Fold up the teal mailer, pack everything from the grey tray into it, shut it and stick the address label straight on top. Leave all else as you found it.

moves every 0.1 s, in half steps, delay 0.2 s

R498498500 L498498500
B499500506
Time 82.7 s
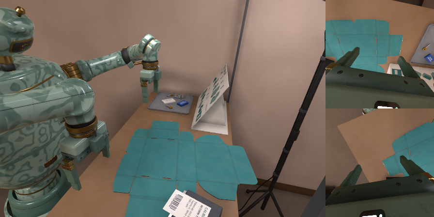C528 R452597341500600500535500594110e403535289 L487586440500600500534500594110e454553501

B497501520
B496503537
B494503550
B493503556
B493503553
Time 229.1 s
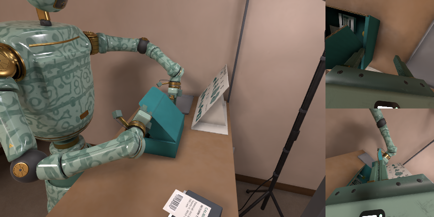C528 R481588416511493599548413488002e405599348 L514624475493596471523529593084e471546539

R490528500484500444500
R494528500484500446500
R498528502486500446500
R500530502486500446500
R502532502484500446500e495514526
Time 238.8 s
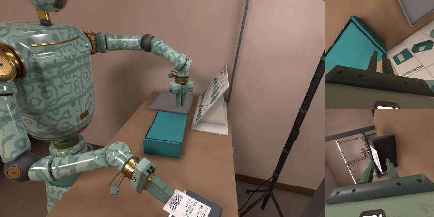C528 R507622337581530449475595517034e391608356 L523608461500600500593500538014e480539517

hold
R500498500500500500466
hold
hold
R498504500
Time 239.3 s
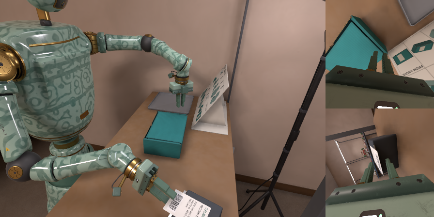C528 R508622337581531449474595517023e392608356 L523608461500600500593500538014e480539517

hold
R494506502
R492496504
R484484508e492500490 L500498500
R476466515500500502500
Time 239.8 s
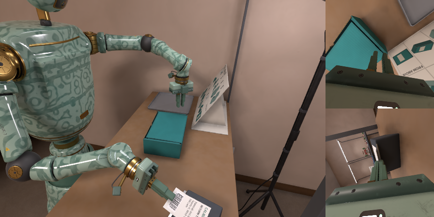C528 R508620336581528449476596516000e392608355 L523609461500600500593500538014e480539517

R475452517
R478452513500500498500
R476448515498500496500
R475444517498500496500
R477452517498500496500
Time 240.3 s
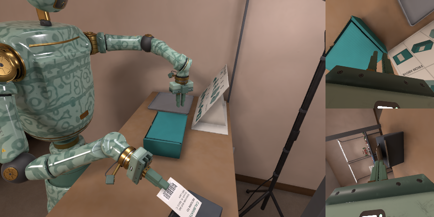C528 R503611340581529449476596516000e389608354 L523608461500600500593500538014e480539517

R480466513498500496500
R490482506
R496494502
hold
hold
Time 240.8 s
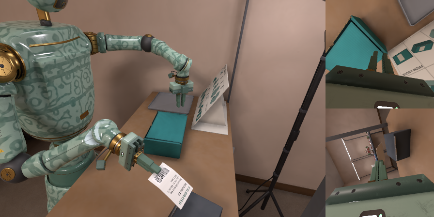C528 R498601343582526449478597514000e386609356 L523608461500600500593500538014e480539517

R501498524500498500500
R500496550500494500500
R498494574498490500500
R497494588500488500500
R499492596500486500500
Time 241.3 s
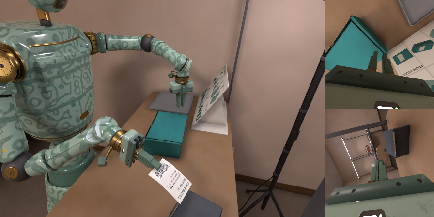C528 R498600349583526451478597514000e387610358 L523609461500600500593500538014e480539517

R503492596500486500500e511506534
R503496598500486498500e513504536
R503498600500488498500e511504542
R503500600500488500500
R503500600500486500500
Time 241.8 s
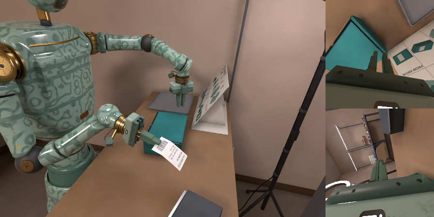C528 R498599375589525461477597511000e389612369 L523608461500600500593500538014e480539517

R501500602500486500500
R497500602500486500500
R497500598500486500500
R501504596500486500500
R507510594500490500500e521492539
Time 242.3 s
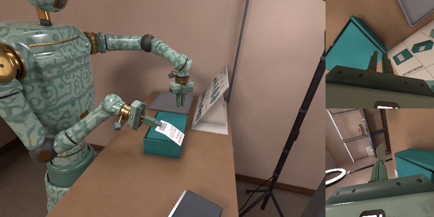C528 R499599403593525472476597507000e392613382 L523609461500600500593500538014e480539517

R511516592502494500500e529488535
R510516574502496500500e533488523
R508516554e528490513
R503510526e518494505
R500502508
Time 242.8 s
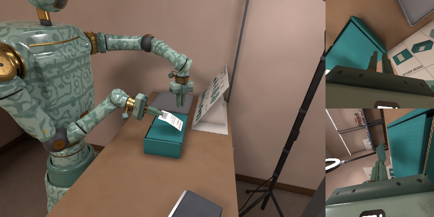C528 R501602428595525479476597506000e398610392 L523609461500600500593500538014e480539517

R498500500
hold
hold
hold
R498510502
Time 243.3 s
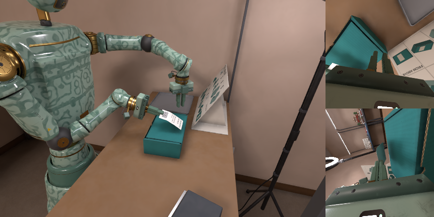C528 R501604431595525480475597506000e400610393 L523608461500600500593500538014e480539517

R496524504 L498500498
R490532504 L493502482
R488534502 L489506462
R488532502 L482508443
R488528502 L478510431
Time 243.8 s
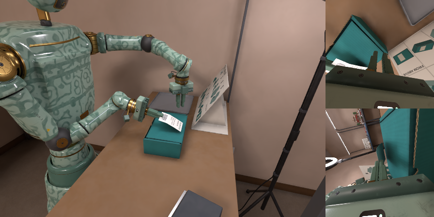C528 R500608432595525480475597506000e399610393 L523609459500600500593500538014e480540516

R490520502 L476510427
R494514502 L476512425500498500500e504500438
L476512421
L478514425
R500500500 L484528448
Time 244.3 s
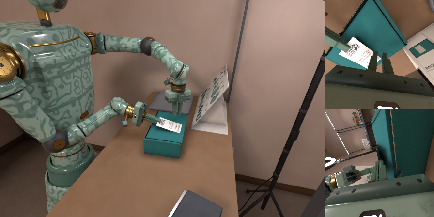C528 R498615433595525480475597506000e396611392 L517612441500600500592500538014e482541501

L493540476
L498534492
R498498500500500500514 L500522500
R498496500500500500512 L500514502500500498500
hold
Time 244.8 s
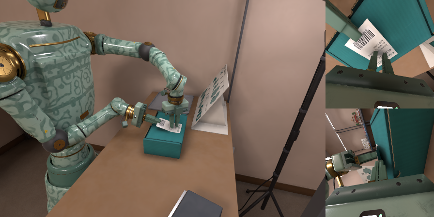C528 R498616432594526480475597506000e396611392 L514619429499600500592501538014e481546490

hold
R498500500
R488496502500500502500
R478492507500500504500
R468490509500500508500e488502500
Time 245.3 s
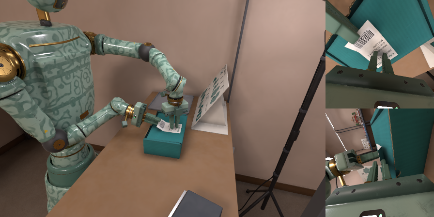C528 R497615433594526480475597506012e396611392 L514621429501600500592500538014e481547490

R464486501502500512507e492502492 L498502500
R469480467504500516500e485506478 L494492502
R474474429505500518509e477508465 L486482504
R481472411503500516500e479508457 L470482509
R487472408502502512505e485504456 L460494511
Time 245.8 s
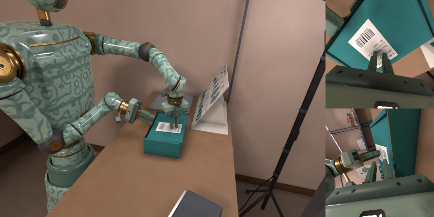C528 R489612431592535481466594508019e392613390 L513620429500600500592500538014e481546491

R489476404502502512500 L470512509
R487478404502500512506 L488520504
R487476402502500510500 L494516500
R487474406500502508503 L498502500
R490478422500502508500 L492490500
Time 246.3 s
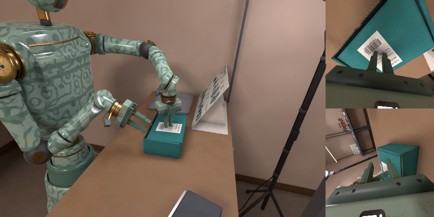C528 R485605406586547482454588510037e387614378 L507621431500600500592500538014e481545496

R490484442500500506500 L482480503
R493490470 L468484509
R498496490500502502500 L456498511
L468512507
L486520500
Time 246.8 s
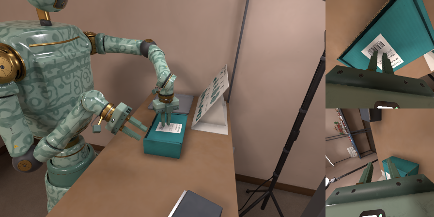C528 R482600387583552483449585511040e385613369 L503618432500600500592500538014e482543498

L496516498
L500498500
L502464504
L504430512500500500510
L509432540
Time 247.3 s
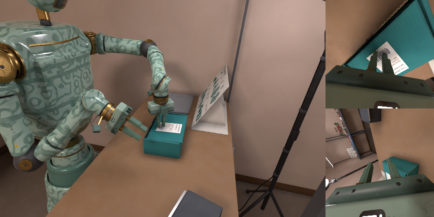C528 R483600387583553482448585512040e385613370 L498621433500600500592500538014e482544499

L516452572500500500512
L521470587500500502500
L521476591500500502510
L521476593
L519474595502500500510
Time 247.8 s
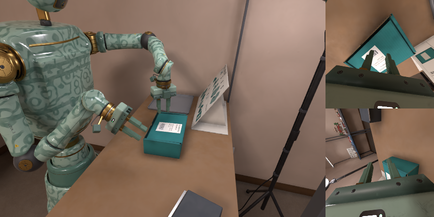C528 R483600387583553482448585511040e385613370 L502607446500600500592500539034e481535514

L521476591
L523478585502500500506
L518482571
L512486556
L505492532
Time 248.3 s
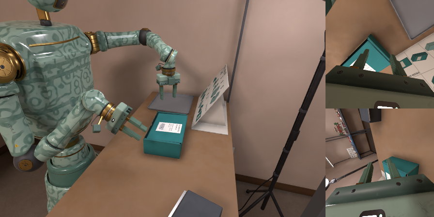C528 R483600387583553482448585512040e385613370 L508600471501600500592500538060e474533534

hold
L500498500
hold
hold
hold
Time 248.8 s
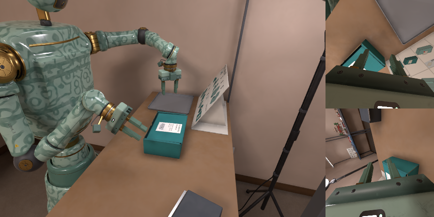C528 R483600387583553482448585512040e385613370 L510598479500600500592499538060e471532539

hold
hold
hold
hold
hold
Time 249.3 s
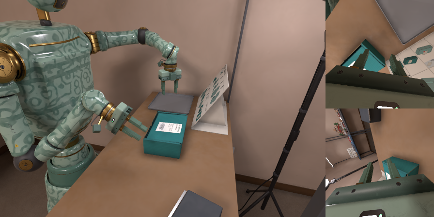C528 R483600387583553482448585512040e385613370 L510598479500600500592499538060e471532539

hold
hold
hold
hold
hold
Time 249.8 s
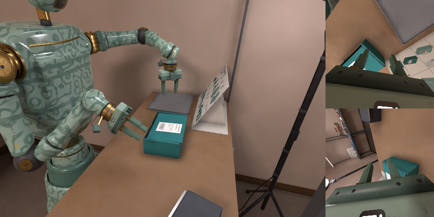C528 R483600387583553482448585512040e385613370 L510598479500600500592499538060e471532539

done
